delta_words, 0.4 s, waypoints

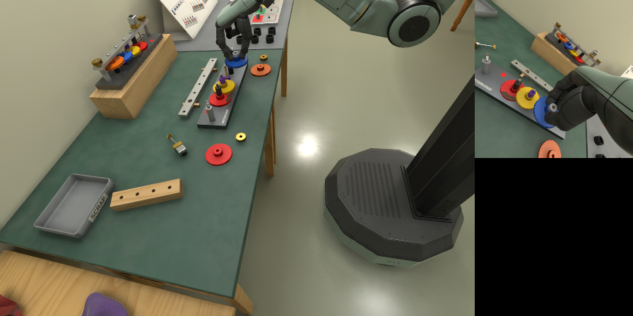R -62 374 701, -6 100 1, -97 -6 22, 14, tips 20 37 149, 32 70 150, 8 70 149, -14 52 68. Base. Camera 1310, -12 78 61, 99 15 0

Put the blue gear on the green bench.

R right 32 down 9 near 4 tipaway 0 close 14t502508498i498493498m500496498r500500499 B500500500
